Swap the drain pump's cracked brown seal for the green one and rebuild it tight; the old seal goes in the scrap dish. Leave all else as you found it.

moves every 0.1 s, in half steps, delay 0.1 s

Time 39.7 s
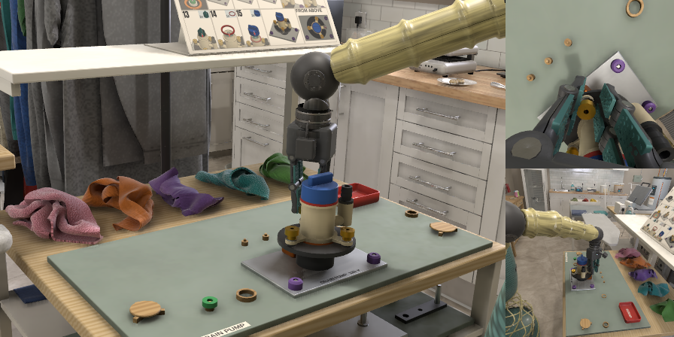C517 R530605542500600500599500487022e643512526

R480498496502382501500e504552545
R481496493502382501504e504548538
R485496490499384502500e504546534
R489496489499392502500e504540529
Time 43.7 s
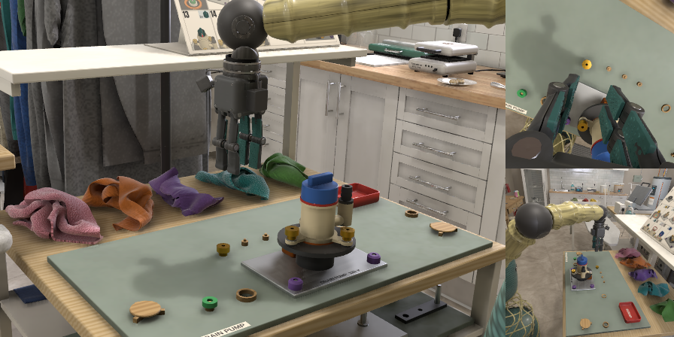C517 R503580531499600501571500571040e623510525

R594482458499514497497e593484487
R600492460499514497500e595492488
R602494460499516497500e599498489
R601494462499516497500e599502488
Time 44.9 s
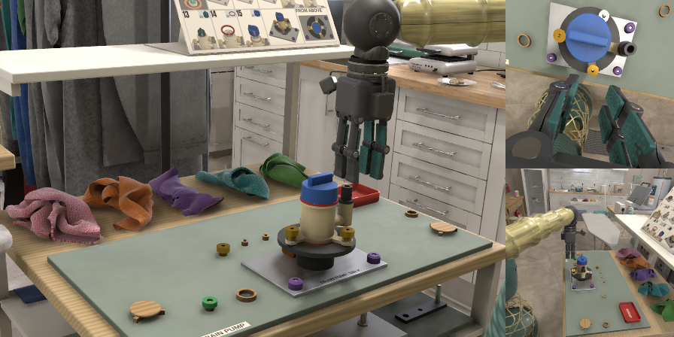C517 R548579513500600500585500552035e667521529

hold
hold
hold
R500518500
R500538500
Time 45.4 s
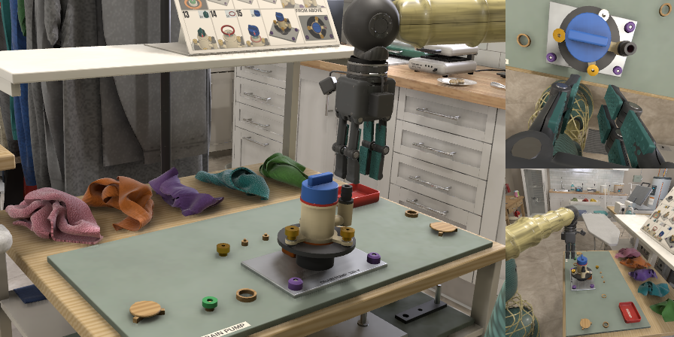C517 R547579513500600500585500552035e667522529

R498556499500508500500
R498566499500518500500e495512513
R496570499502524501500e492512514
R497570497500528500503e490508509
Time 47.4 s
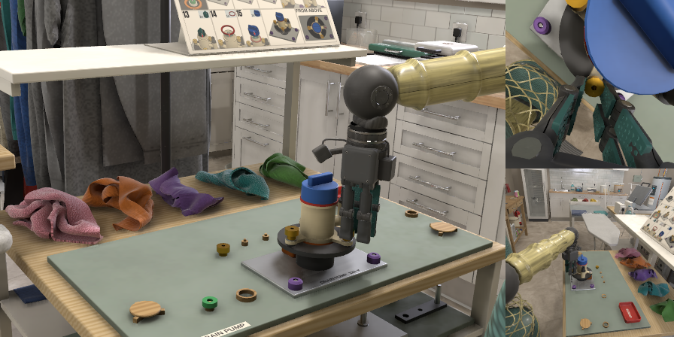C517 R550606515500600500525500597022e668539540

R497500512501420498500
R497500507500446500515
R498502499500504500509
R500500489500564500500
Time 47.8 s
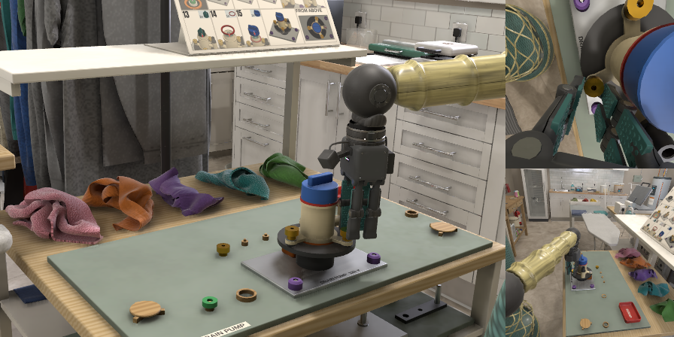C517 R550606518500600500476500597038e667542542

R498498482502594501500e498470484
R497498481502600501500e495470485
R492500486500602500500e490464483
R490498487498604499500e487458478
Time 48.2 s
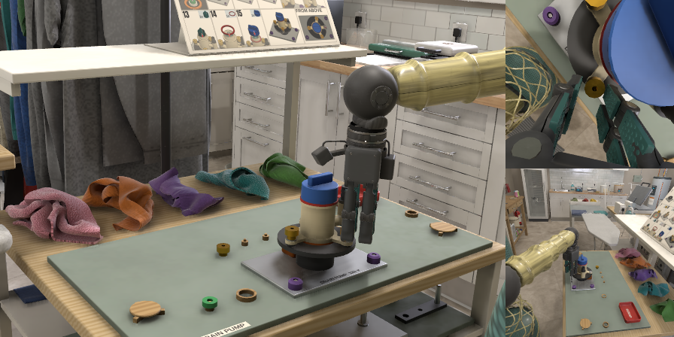C517 R549606515500600500543500590031e666535538

R488498487500606500500e484454474
R487498490500606500500e483452472
R487498495500590500500e485458477
R493500497500562500484e491472484
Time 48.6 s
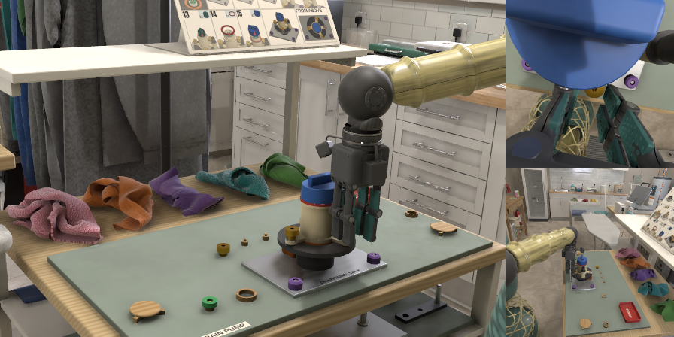C517 R547606513500600500594500534031e663525533

R500500500500508500500e503498499
R510500502500444500500e515530517
R513500505500404500500e521548528
R513500510500394500500e519550529
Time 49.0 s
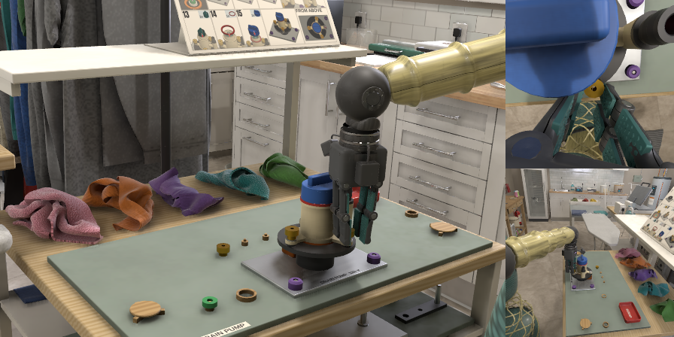C517 R548606513500600500590500544022e664529535

R513500511500394500500e518546526
R509500514500394500504e515544523
R507500516500398500500e510540519
R504500517500400500500e506536517
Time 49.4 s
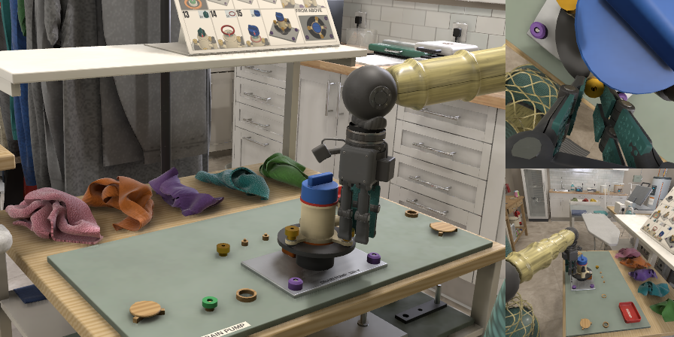C517 R550606515500600500532500595022e667538540

R502498518500400500500e504534517
R499498513500426500500e500522511
R500498506500464500500e500510504
hold
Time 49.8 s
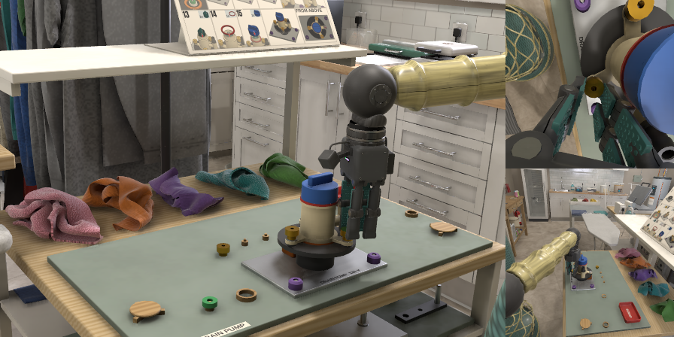C517 R550606518500600500472500596022e668543542

hold
R502498501502508501514
R502498494502542501509
R501498487500580500500e498476488
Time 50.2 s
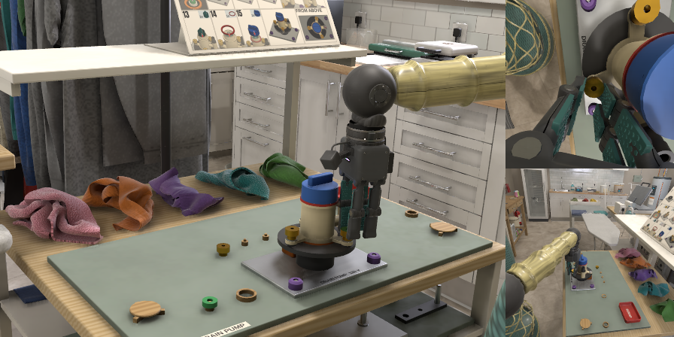C517 R550606518500600500476500597035e668542542

R498500484501598498500e494470487
R495500485500602500500e491468484
R493502484500604500500e491460479
R492500486500604500500e487458478
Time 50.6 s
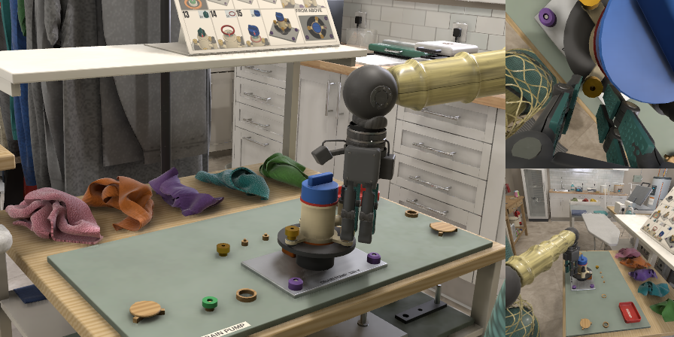C517 R549606515500600500546500589031e666535538

R487498489500606500500e485456477
R485498490500604500500e482454476
R487500495500584500500
R491500496500554500484
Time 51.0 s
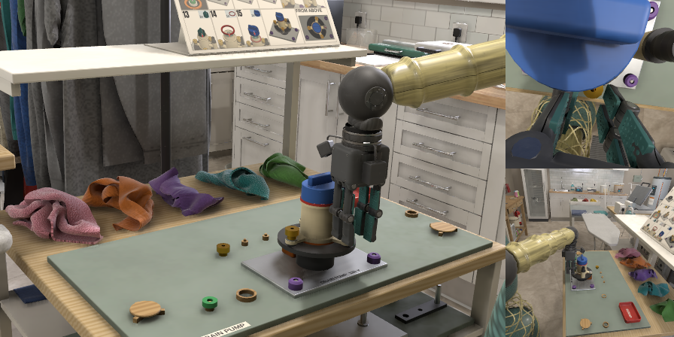C517 R547606513500600500595500531031e662525533

R502498501499494502500
R512498503499432502500e516536519
R515500506500400500500e521552530
R513500510500392500500e519552529
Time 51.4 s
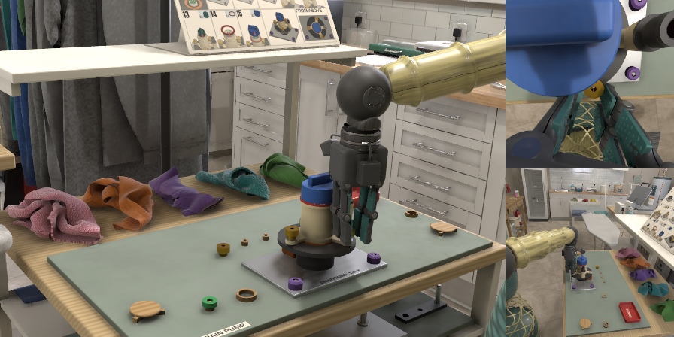C517 R548606513500600500588500548022e665530535

R513500511500394500500e516548526
R510500513500396500504e511542521
R507500514500398500500e508538518
R503498514501398498500e503536519
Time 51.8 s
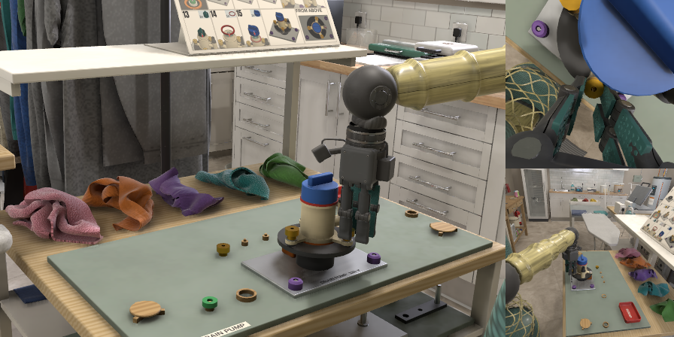C517 R550606515500600500529500596022e667539540

R501498513501414498500
R501500509500438500514
R502500501502490501509
R501500492502552501500
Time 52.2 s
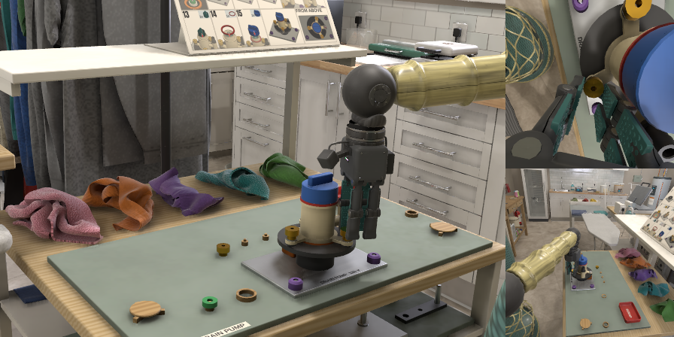C517 R550606518500600500476500597037e668542542

R498498484500590500500e496472488
R497498481500602500500e495468485
R495500485500602500500e490464481
R491498486500604500500e487460480
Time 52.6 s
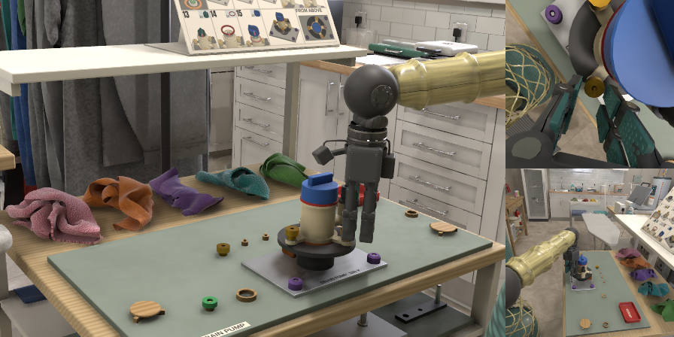C517 R550606515500600500540500592031e667535539

R488498487500606500500e483456478
R487500490500606500500e482452474
R488500493500594500500e484458474
R489498496500568500500
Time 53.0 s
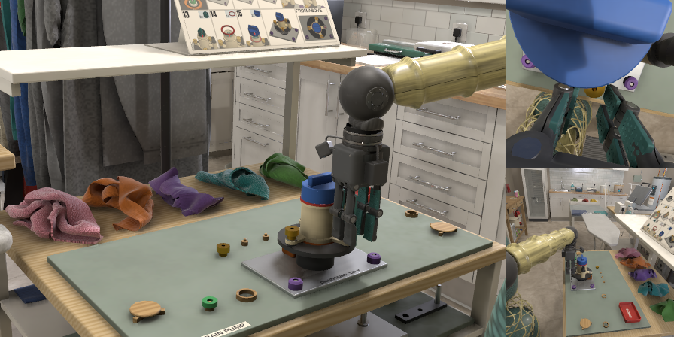C517 R547606513500600501593500538031e663526533

R496496499500520500484
R506496502500456500500
R513500505499410502500e519546527
R513500510500394500500e519556533
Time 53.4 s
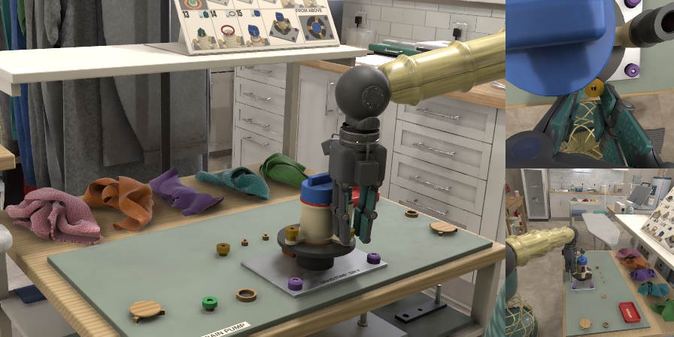C517 R547606512500600500591500541022e664528535

R513500511500394500500e517552528
R509500514500396500500e515546523
R507500516500398500504e509542521
R504500517500398500500e506536517
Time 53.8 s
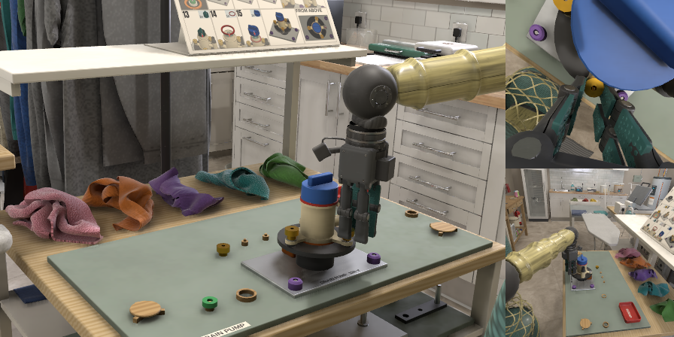C517 R550606515500600500536500593022e667538540

R500500515500406500500e502532516
R499500513501430498500
R500502506501466498514
R501502498500528500509
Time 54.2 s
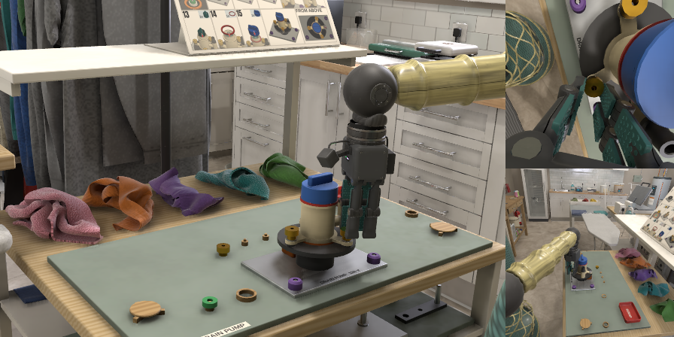C517 R550606518500600500477500597026e667543542

R501500487502578501500e500478489
R498498482502598501500e495470485
R496498483500602500500e492466482
R492500486500604500500e489460479
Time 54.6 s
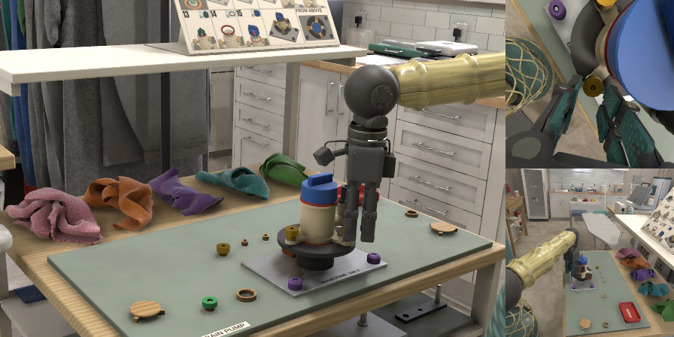C517 R550606515500600500532500595031e667537539

R490498487500604500500e485456477
R487498490500606500500e484454476
R486498492500606500500e482454474
R487500495500592500500e484458474
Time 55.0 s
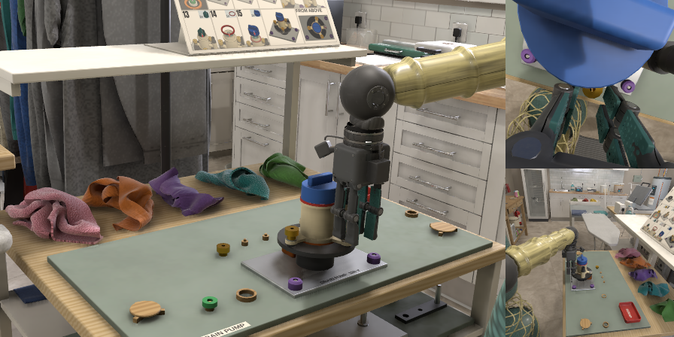C517 R548606513500600500590500544031e663527534

R493500497500554500500
hold
R500500500
hold
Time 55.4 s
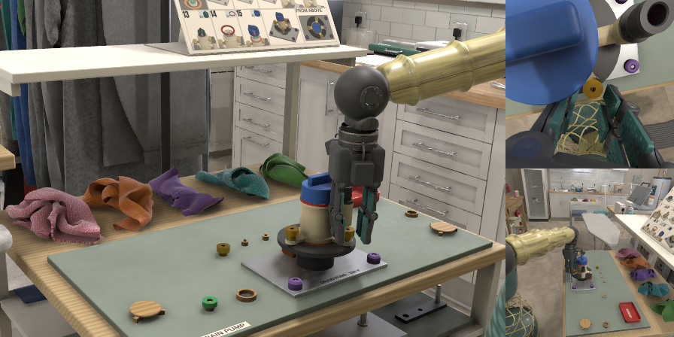C517 R546606513500600500599500512031e662524532

R500500500499486502484
R506500500500448500500e512528518
R512500503500412500500
R513502505500396500500e517548528
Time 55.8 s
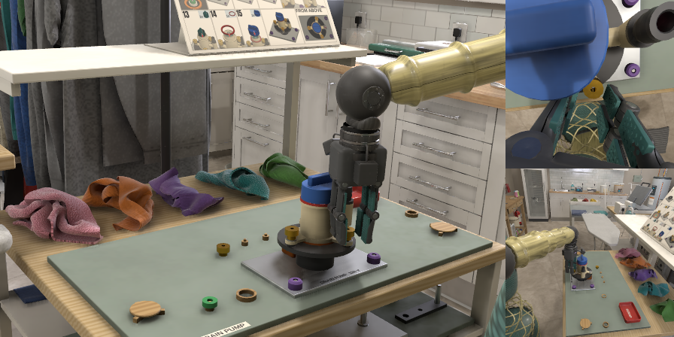C517 R547606513500600500593500537031e664529535

R512500509500394500500e513548527
R510498513501396498500e510544523
R508498514501398498500e507538520
R503498514501398498500e506532517
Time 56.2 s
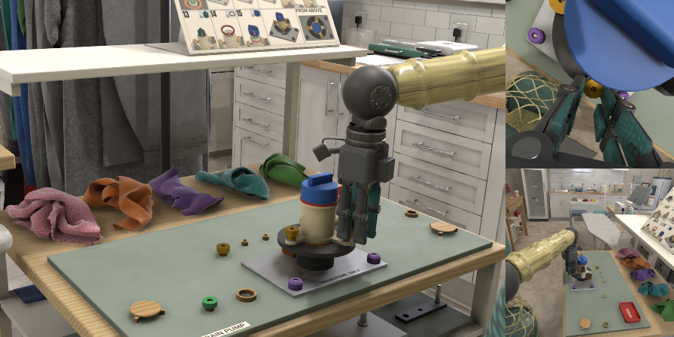C517 R549606515500600500539500592024e667538540

R501498513501404498500e500528515
R500498511500426500500
R500498506500458500514
R501498496500516500508
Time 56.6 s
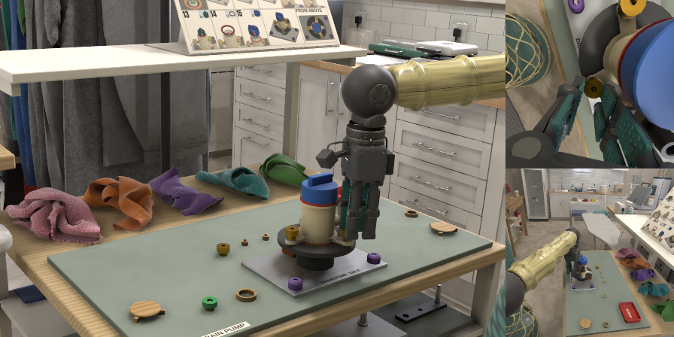C517 R550606517500600500478500598024e667543543

R501498487500572500500e500478489
R498498482502596501500e498470484
R496500483501602498500e491466484
R493500484500604500500e490462481
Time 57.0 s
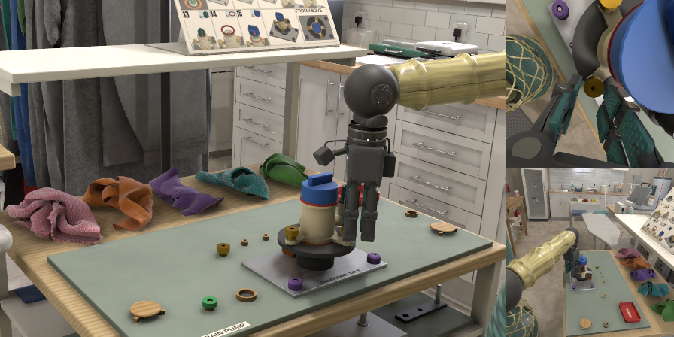C517 R550606515500600500528500596032e667537540

R490498487500606500500e489458479
R487498489500606500500e486454475
R486498492500604500500e484454474
R489500496500582500500e487462478
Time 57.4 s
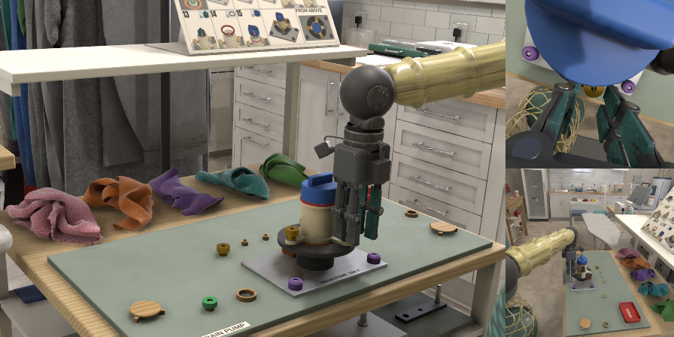C517 R548606513500600500588500547032e663528534

R493500497500554500484e491474486
R500498500500494500500e503504503
R507498503500434500500e514532518
R513498505499402502500e520546525
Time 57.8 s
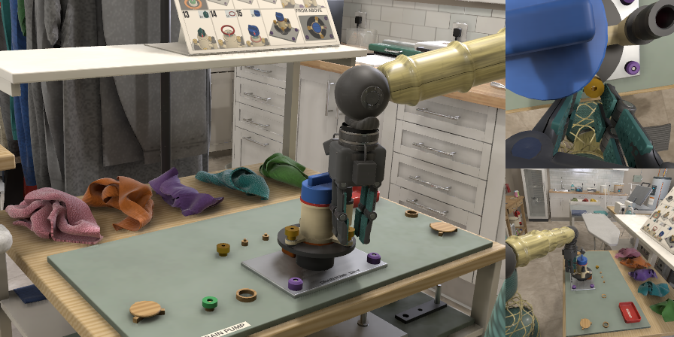C517 R547606512500600500595499530024e663528534

R514498508500392500500e519548527
R511498511500392500500e514546525
R508498512500396500500e511542521
R504500512500400500500e508538518
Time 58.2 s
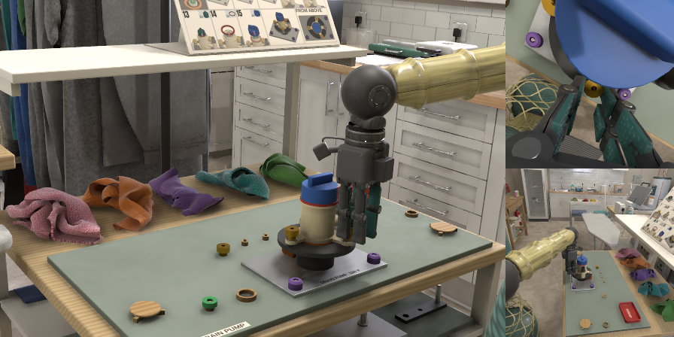C517 R549606515500600500546500589024e667537540

R501500513500400500500e504534517
R500500511500414500500e503528514
R499500508500438500515
R500502500500492500508
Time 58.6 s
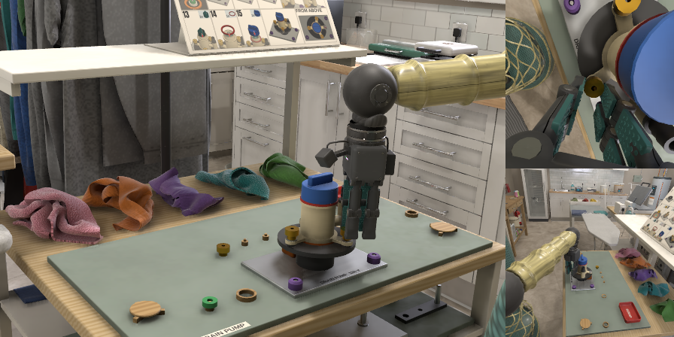C517 R550606517500600500480500598024e667543543

R501500492500554500500
R500498485500590500500e499474487
R496498483500600500500e492472486
R493500484500602500500e491466484
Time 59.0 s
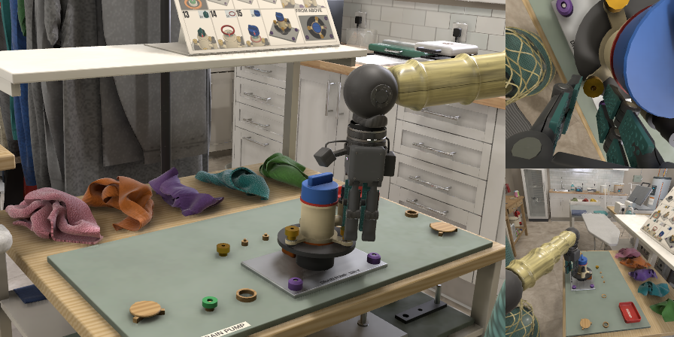C517 R550606515500600500521500598032e667538540

R492500486500604500500e489460479
R490498487500606500500e488456476
R485498490500606500500e484454476
R486498492500594500500e484456476
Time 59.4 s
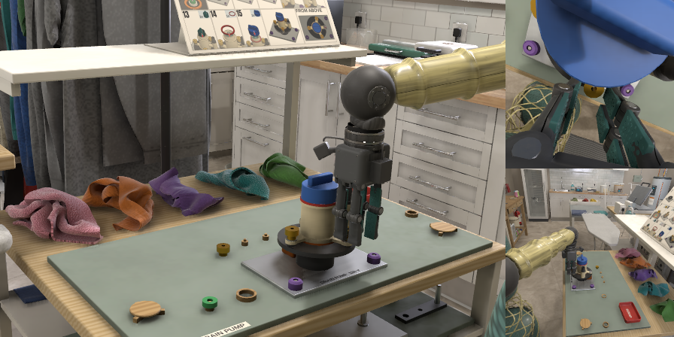C517 R548606513500600500584500554032e664529535

R491498496500568500500e490468481
R498498499500520500484e500492496
R507498503500456500500
R513500505500410500500e518544524
